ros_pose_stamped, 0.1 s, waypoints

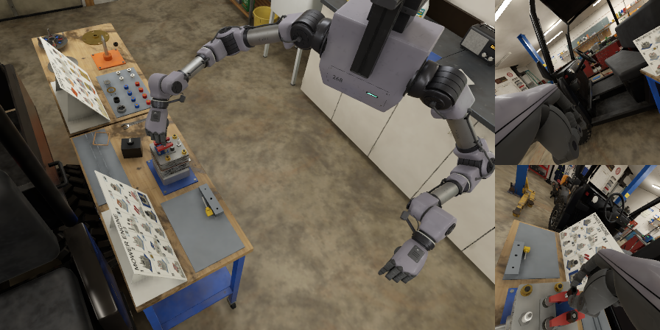R 434 -551 232, -1 0 -100, 87 49 -1, 3, tips 14 33 124, 21 59 126, 5 43 72, -11 40 64, -27 38 58. L 435 359 280, 32 -14 -94, -94 9 -34, 0, tips 21 -44 80, 20 -47 125, 5 -44 74, -11 -40 66, -27 -37 60. Base. Camera 1036 167 1256, -55 -30 -78, -57 81 9
right_pose: {position: {x: 0.4339, y: -0.5510, z: 0.2323}, orientation: {x: -0.507, y: -0.862, z: 0.004, w: 0.003}}
right_gripper: {position: 0.0027}
right_thumb: {thumb_x: 0.0144, thumb_y: 0.0335, thumb_z: 0.1241}
right_index: {index_x: 0.0215, index_y: 0.0589, index_z: 0.1257}
right_middle: {middle_x: 0.0050, middle_y: 0.0435, middle_z: 0.0722}
right_ring: {ring_x: -0.0114, ring_y: 0.0405, ring_z: 0.0642}
right_little: {little_x: -0.0271, little_y: 0.0378, little_z: 0.0581}
left_pose: {position: {x: 0.4355, y: 0.3587, z: 0.2798}, orientation: {x: -0.653, y: 0.736, z: -0.163, w: 0.075}}
left_gripper: {position: 0.0000}
left_thumb: {thumb_x: 0.0211, thumb_y: -0.0443, thumb_z: 0.0803}
left_index: {index_x: 0.0204, index_y: -0.0474, index_z: 0.1246}
left_middle: {middle_x: 0.0050, middle_y: -0.0435, middle_z: 0.0741}
left_ring: {ring_x: -0.0113, ring_y: -0.0402, ring_z: 0.0661}
left_little: {little_x: -0.0269, little_y: -0.0372, little_z: 0.0599}
base: {forward: 0.0000, left: 0.0000, turn_left: 0.000}

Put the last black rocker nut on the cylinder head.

right_pose: {position: {x: 0.4342, y: -0.5509, z: 0.2312}, orientation: {x: -0.509, y: -0.861, z: 0.002, w: 0.000}}
right_gripper: {position: 0.0001}
right_thumb: {thumb_x: 0.0154, thumb_y: 0.0346, thumb_z: 0.1240}
right_index: {index_x: 0.0215, index_y: 0.0580, index_z: 0.1257}
right_middle: {middle_x: 0.0050, middle_y: 0.0435, middle_z: 0.0724}
right_ring: {ring_x: -0.0114, ring_y: 0.0405, ring_z: 0.0643}
right_little: {little_x: -0.0271, little_y: 0.0379, little_z: 0.0579}
left_pose: {position: {x: 0.4355, y: 0.3588, z: 0.2798}, orientation: {x: -0.654, y: 0.735, z: -0.163, w: 0.075}}
left_thumb: {thumb_x: 0.0211, thumb_y: -0.0448, thumb_z: 0.0807}
left_index: {index_x: 0.0205, index_y: -0.0473, index_z: 0.1250}
left_middle: {middle_x: 0.0050, middle_y: -0.0435, middle_z: 0.0740}
left_ring: {ring_x: -0.0113, ring_y: -0.0402, ring_z: 0.0660}
left_little: {little_x: -0.0270, little_y: -0.0372, little_z: 0.0598}
base: {forward: 0.0002, left: -0.0001, turn_left: 0.000}
